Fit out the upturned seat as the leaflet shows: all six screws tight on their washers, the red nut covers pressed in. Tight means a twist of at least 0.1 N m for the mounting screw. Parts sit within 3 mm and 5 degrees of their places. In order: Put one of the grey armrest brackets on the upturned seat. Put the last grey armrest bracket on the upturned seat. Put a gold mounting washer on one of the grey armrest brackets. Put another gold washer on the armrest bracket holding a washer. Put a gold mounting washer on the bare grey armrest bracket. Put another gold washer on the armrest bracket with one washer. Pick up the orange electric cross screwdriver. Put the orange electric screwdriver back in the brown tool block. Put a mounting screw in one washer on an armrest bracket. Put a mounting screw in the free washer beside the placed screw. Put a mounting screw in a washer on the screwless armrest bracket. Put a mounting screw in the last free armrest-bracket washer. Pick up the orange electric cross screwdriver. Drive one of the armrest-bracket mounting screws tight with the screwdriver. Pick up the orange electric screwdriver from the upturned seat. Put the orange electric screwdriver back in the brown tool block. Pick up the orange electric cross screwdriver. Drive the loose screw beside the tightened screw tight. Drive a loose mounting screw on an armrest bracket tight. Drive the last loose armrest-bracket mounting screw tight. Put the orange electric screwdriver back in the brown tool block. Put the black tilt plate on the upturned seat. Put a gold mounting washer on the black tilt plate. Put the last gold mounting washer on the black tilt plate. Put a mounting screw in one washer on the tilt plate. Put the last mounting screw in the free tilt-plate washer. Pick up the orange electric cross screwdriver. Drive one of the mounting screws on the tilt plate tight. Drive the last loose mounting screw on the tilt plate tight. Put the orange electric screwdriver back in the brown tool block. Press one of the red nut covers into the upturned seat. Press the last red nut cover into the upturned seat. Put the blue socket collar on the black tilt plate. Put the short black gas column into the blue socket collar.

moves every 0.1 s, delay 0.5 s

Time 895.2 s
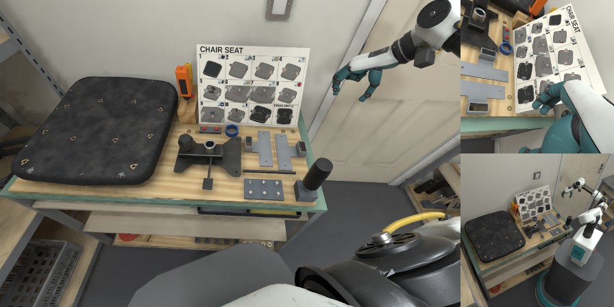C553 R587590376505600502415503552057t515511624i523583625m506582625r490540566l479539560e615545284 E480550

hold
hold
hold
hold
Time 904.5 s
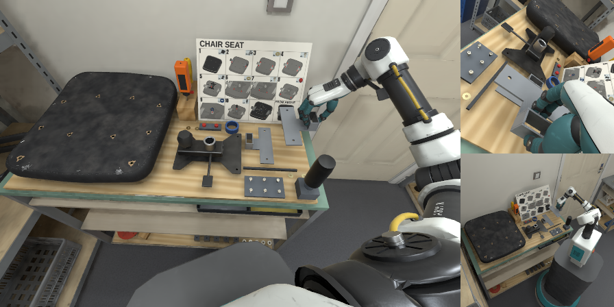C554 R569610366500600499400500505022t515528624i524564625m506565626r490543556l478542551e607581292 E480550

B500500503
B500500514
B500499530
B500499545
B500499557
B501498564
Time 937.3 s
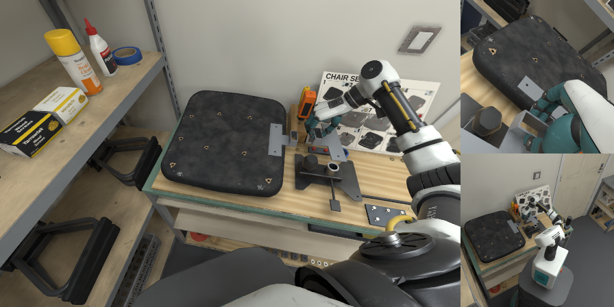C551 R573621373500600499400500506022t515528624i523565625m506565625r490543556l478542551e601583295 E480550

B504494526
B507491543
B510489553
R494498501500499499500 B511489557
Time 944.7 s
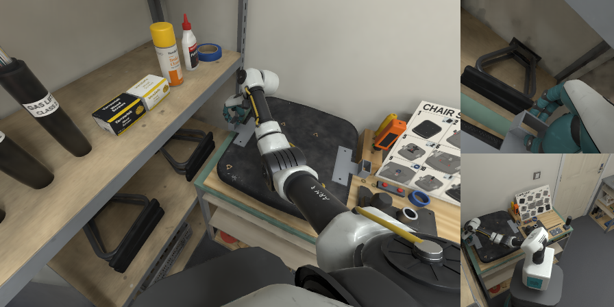C551 R504636404500600499412500548022t515528624i524565625m505565625r490543556l478542551e532597316 E480550

R499496499501499501500
R499496499
R500496499500499500500
R500496499
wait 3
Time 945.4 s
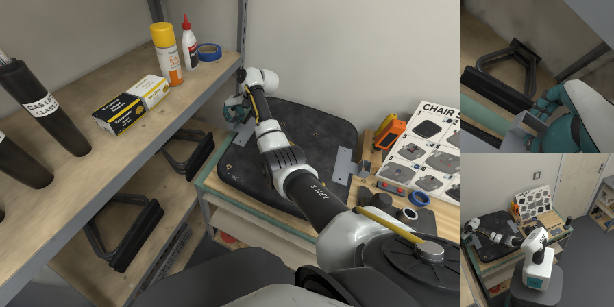C551 R503635404500600500412500547022t515528624i523565625m505565625r490543556l478542551e532596316 E480550

R499497499500499500500
hold
R500497498500499500500
R500498498500499500500
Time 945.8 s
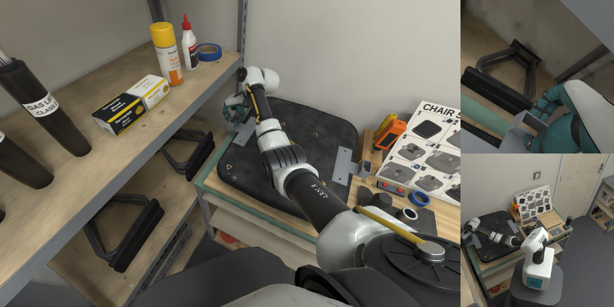C551 R504635404499600500411500546022t515528624i523565625m505565625r490543556l478542551e532595316 E480550

R500498498500498499500
hold
hold
hold
hold
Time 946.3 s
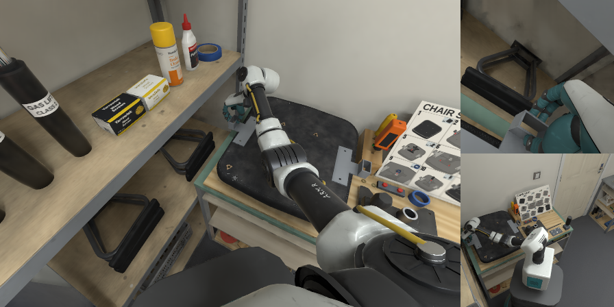C551 R503635404499600500411499545022t515528624i523565625m505565625r490543556l478542551e532595317 E480550

R499499498
hold
R499499498
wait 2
R500499499t501515496i499493498m500493498
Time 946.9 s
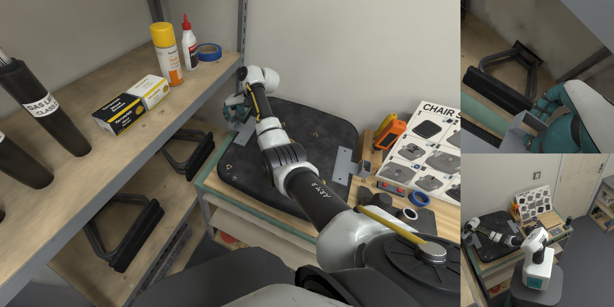C551 R504635404500600500410500543022t515528624i523565625m505565625r490543556l478542551e532595317 E480550

Rt500499500i500499500m500499500
Rt500498500i500502500m500502500
Rt500496500i500504500m500504500
Rt500490500i500511500m500511500r500499502l500499501
Ri500511500r500500504l501497503
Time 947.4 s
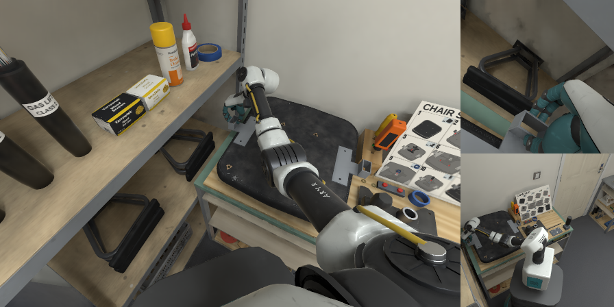C551 R503635404500600499410500543022t515528624i523565625m505565625r490543556l478542551e532595317 E480550

R499498498t500494500i500506500r500499504l500498504
Rm501502499r500498506l501499506
Rr500498505l501499505
Rt500501500r500499504
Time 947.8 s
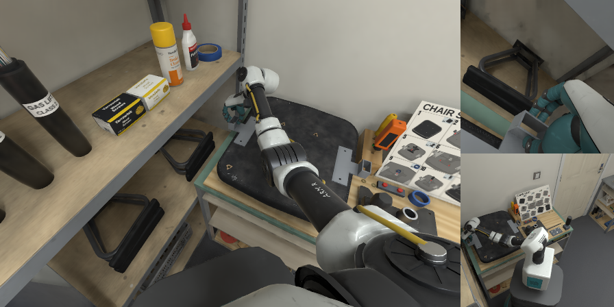C551 R504635405500600499410500543027t515525624i524568625m505567626r490543556l478542551e532594317 E480550

Rr500500502l500500502
Rr500500502
Rl500500501
hold
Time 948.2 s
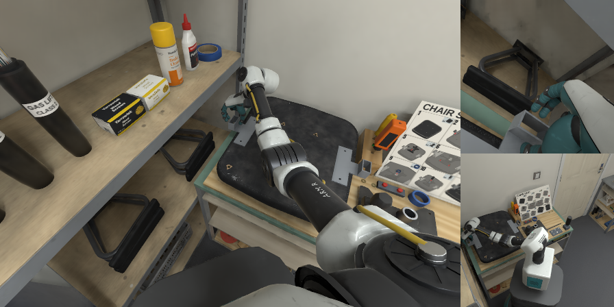C551 R503635405500600499410500543045t515517624i524577625m506577626r490542561l478540555e532594317 E480550

hold
R499492499
R499486498
R501478497501501501500
R505475494500502500500
R511477489500504500500
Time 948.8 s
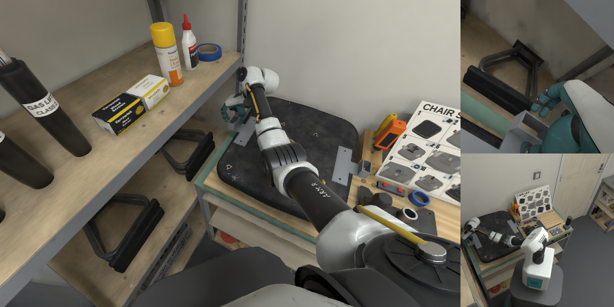C551 R503635404500600499410500543044t515518624i523577625m506577625r490540566l479539559e532594317 E480550

R517481484500507500500
R521486481500509500500
R523488480500509500500
R523489480500509500500
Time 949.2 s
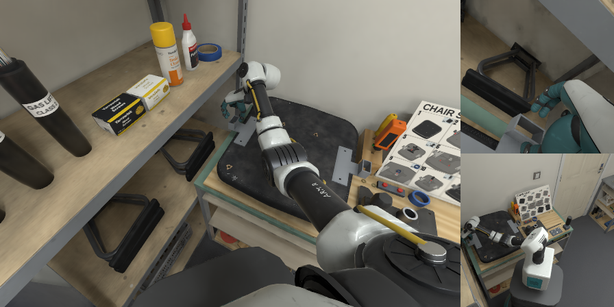C551 R504630404499600500410499544044t515518624i523577625m506577625r490540566l479539560e532595317 E480550

R521489481500509500500
R518489483499508500500
R516490484499507500500
R513491488500505500500
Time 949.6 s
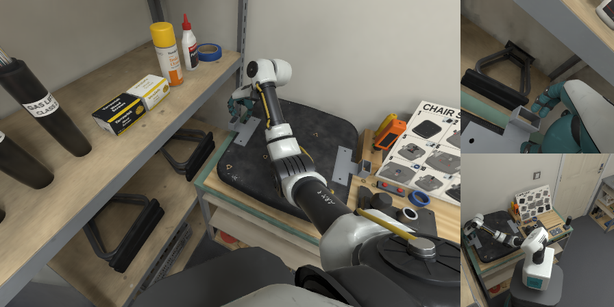C551 R511623398500600500415499553044t515518624i523577625m506577625r490540566l479539560e538601313 E480550

R509494491500504500500
R504496494
hold
hold
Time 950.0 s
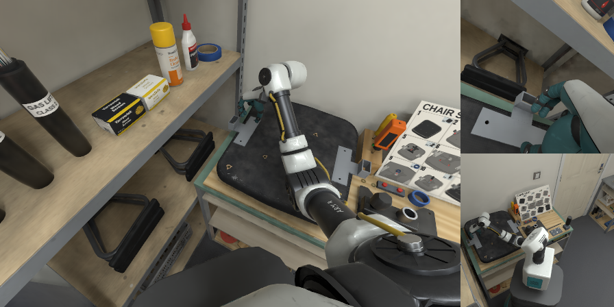C551 R520619391499600500422499563044t515518624i523577625m506577625r490540566l479539560e548607308 E480550

hold
Rt500499500i500501501m500499500
Rt500493501i499508502m499490497
Rt500482501i496517501m499473478
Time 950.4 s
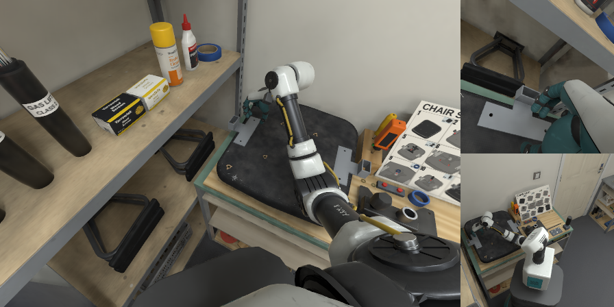C551 R523618388499600500425499567044t515518624i523577625m506577625r490540566l479539560e553608305 E480550

Rt500475499i493524498m499471463
Rt500477498m500480458
Ri496512497m500492475
Ri498505499m501498487
Rm501499494
hold
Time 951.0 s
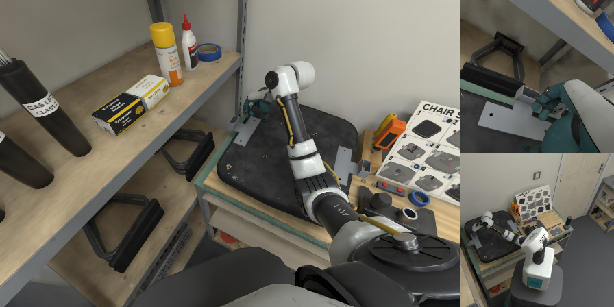C551 R523618388499600500425499566049t515511625i522585627m506564619r490540566l479539560e553608305 E480550

hold
B499498497
B496493491
B492487483
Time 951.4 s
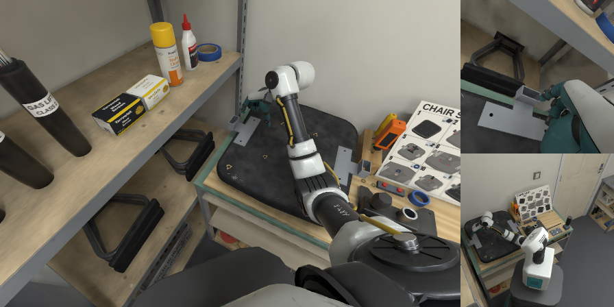C551 R523618388499600500425499566071t515488623i516605624m506544578r490540566l479539560e553608305 E480550

B489482475
B485477468
B482472462
B480468456
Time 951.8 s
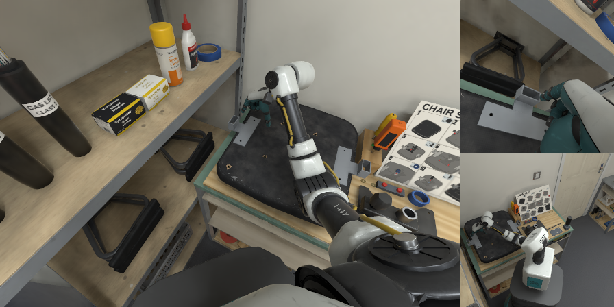C551 R524618388499600500425499567071t515488623i516605624m506543574r490540566l479539560e554608305 E480550

B478465452
R499498499 B476464449
B476463448
B476463448
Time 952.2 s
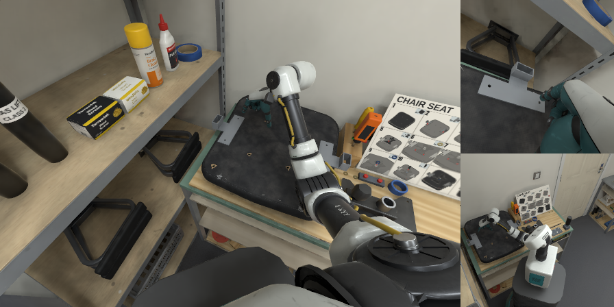C550 R527618391499600500427499568071t515488623i516605624m507543574r490540566l479539560e556609307 E480550

B477465451
B478466453
B480469458
B483473463
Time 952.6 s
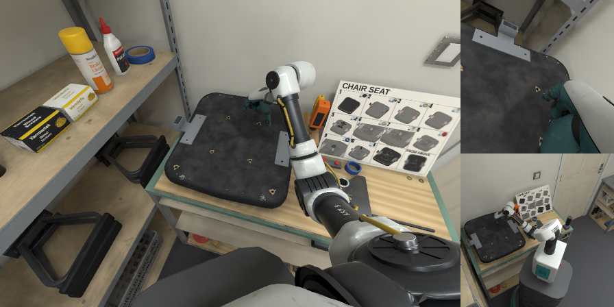C551 R528620388499600500427499568071t515488623i516605624m507543574r490540566l479539560e556610303 E480550

B486477468
B489483476
B493489484
B497495492
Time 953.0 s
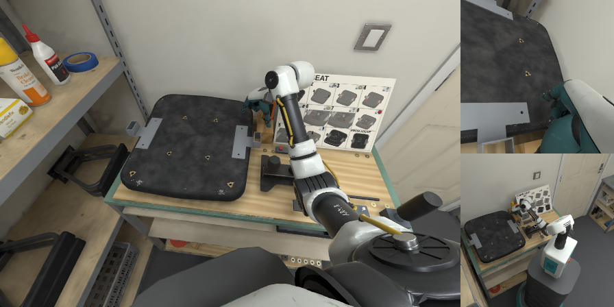C551 R527617384499600500427499568071t515488623i516605624m507543574r490540566l479539560e555608300 E480550

hold
hold
hold
hold
